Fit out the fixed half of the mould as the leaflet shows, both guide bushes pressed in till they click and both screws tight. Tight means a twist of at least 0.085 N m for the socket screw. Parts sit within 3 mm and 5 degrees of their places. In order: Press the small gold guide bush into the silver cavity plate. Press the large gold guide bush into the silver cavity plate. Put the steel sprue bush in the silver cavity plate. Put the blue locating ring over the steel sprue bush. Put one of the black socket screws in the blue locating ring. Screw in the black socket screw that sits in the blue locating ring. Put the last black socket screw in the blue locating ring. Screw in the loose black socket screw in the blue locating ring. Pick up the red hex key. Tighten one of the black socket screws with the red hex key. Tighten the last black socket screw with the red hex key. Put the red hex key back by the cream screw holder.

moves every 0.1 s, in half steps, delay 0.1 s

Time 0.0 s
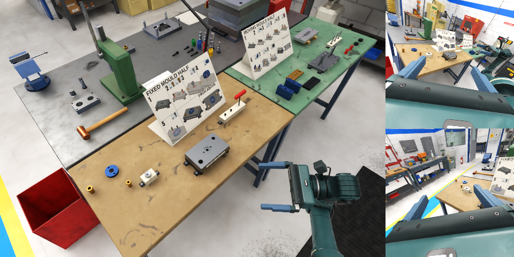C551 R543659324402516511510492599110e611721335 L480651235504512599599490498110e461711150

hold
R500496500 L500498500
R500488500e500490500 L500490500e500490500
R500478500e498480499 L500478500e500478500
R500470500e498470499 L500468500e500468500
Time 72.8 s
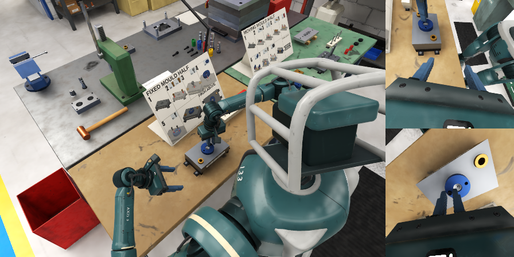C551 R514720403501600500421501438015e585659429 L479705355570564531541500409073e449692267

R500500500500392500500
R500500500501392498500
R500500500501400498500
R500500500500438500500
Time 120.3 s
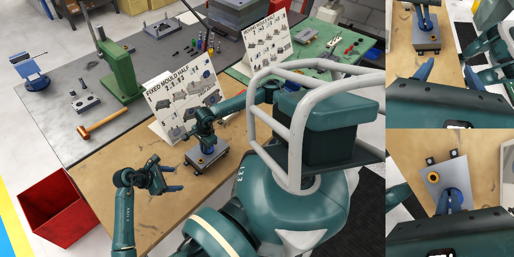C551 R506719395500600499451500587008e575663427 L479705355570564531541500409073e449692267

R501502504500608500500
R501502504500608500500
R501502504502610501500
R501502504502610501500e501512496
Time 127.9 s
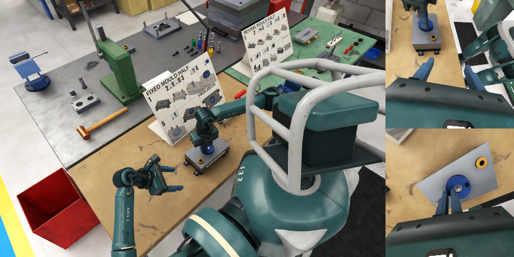C551 R506720395500600499596500528008e576671424 L479705355570564531541500409073e449692267

R501502504502608501500
R501502504502608501500
R501502503500610500500
R501502503500602500500
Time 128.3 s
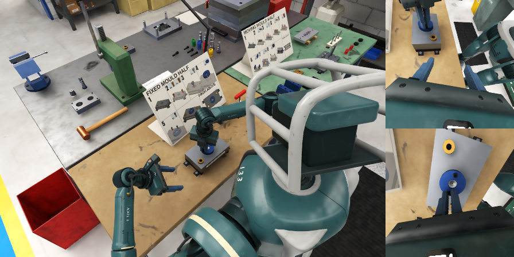C551 R506720395500600500592500460008e576675422 L479705355570564531541500409073e449692267

R501502503500564500500
R501502503502524501500
hold
hold
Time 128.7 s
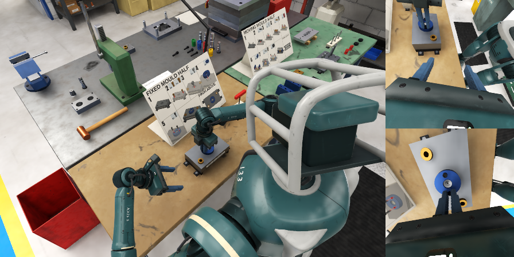C551 R506720395499600500569500428008e576678420 L479705355570564531541500409073e449692267

R501502503501454498508
R501502503501408498500
R501502503501390498500
R499500502501390498500
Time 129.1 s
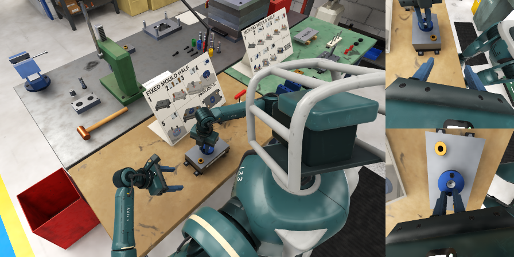C551 R506720396500600500596500472016e576675422 L479705355570564531541500409073e449692267

R500500500500392500500
R500500500500390500500
R500500500500390500500
R500500500500392500500
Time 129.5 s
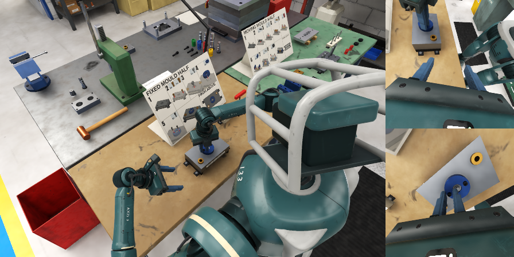C551 R506720396500600500591500542016e576671424 L479705355570564531541500409073e449692267

R500500500501392498500
R498498499501390498500
R498500499500390500500
R500500500500390500500
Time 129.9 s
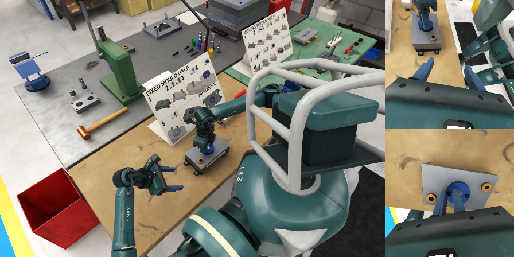C551 R506720396500600500523500597016e575666426 L479705355570564531541500409073e449692267

R500500500500390500500
R500498500500392500500
R500500500501392498500
R500500500501390498500
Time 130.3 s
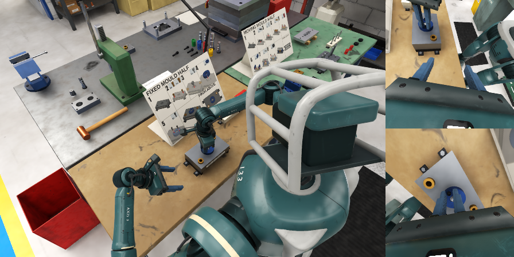C551 R506720396500600500454500589016e575663427 L479705355570564531541500409073e449692267

R500500500500390500500
R500500500500392500500
R500500500501392498500
R500500500501390498500
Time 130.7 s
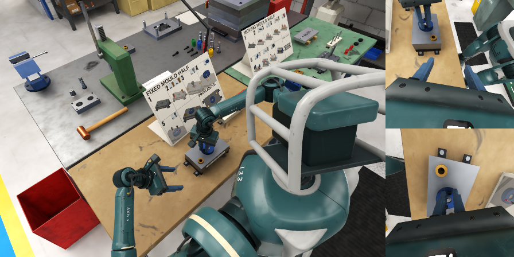C551 R506720396500600500404500528016e575660427 L479705355570564531541500409073e449692267

R500500500500390500500
R500500500500390500500
R500498500501392498500e493480502
R500500500501392498500
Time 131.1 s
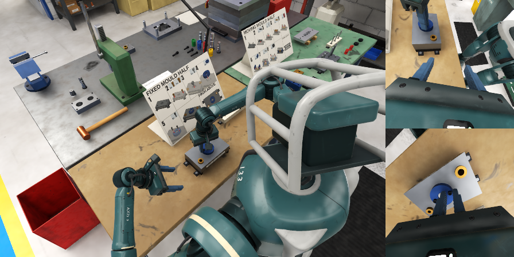C551 R506720396500600500414500449016e574657428 L479705355570564531541500409073e449692267

R500500500500390500500
R500500500500390500500
R500498500501390498500
R500500500501398498500
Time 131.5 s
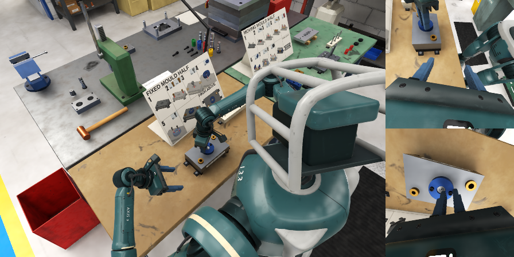C551 R506720396500600500477500403016e574654428 L479705355570564531541500409073e449692266

R500502500500436500500
hold
R500498500500496500500
hold
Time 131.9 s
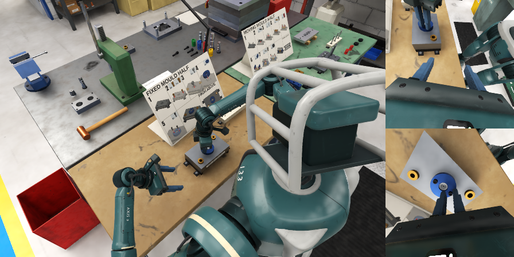C551 R506720396500600500516500401016e573652429 L479705355570564531541500409073e449692266

hold
R500500500500546500490
R500502500500590500500
R500502500500606500500
